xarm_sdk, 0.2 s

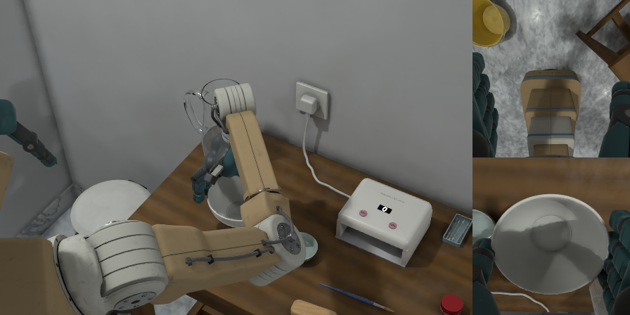R 510 -498 116, 0 0 -100, 71 71 0, 145, tips 0 -88 181, 43 82 184, 14 82 184, -14 82 184, -43 82 184. L 620 -10 229, -1 0 -100, 0 -100 0, 156, tips 0 97 180, 43 -93 183, 14 -93 183, -14 -93 183, -43 -93 183. Camera -649 -286 1388, 70 -13 -70, -22 -98 -4
right.set_servo_cartesian([510.1, -498.1, 116.4, -179.9, 0.0, 134.9])
right.set_gripper_position(786)
right.move_thumb(0.0, -88.1, 180.9)
right.move_index(42.7, 82.3, 183.9)
right.move_middle(14.2, 82.3, 183.9)
right.move_ring(-14.2, 82.3, 183.8)
right.move_little(-42.7, 82.2, 183.9)
left.set_servo_cartesian([619.8, -9.7, 228.8, -180.0, 0.8, 0.1])
left.set_gripper_position(850)
left.move_thumb(0.0, 96.6, 180.2)
left.move_index(42.7, -93.4, 183.4)
left.move_middle(14.2, -93.4, 183.4)
left.move_ring(-14.2, -93.4, 183.4)
left.move_little(-42.7, -93.4, 183.4)

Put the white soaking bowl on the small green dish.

right.set_servo_cartesian([502.1, -508.8, 116.1, -179.7, 0.0, 134.9])
right.set_gripper_position(704)
right.move_thumb(0.0, -74.0, 184.9)
right.move_index(42.7, 76.0, 185.3)
right.move_middle(14.2, 75.4, 185.5)
right.move_ring(-14.2, 75.4, 185.5)
right.move_little(-42.7, 76.1, 185.5)
left.set_servo_cartesian([620.0, -9.5, 228.6, -180.0, 0.8, 0.1])
